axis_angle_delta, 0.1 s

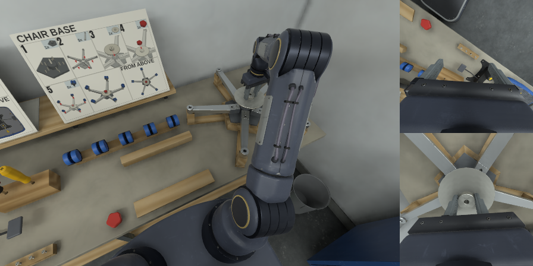R 485 -496 931, 0 0 -100, 0 100 0, 38. L 228 423 1084, 0 0 -100, -48 88 0, 110. Base. Camera 37 -31 1508, 51 -24 -82, -43 -90 0

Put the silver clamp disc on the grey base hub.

right position: 0.0 0.1 -0.5; rotation: -0.69 -0.39 -0.62 0.1; gripper: 2.8
left position: 0.0 0.0 0.0
base: 0.0 0.0 0.0
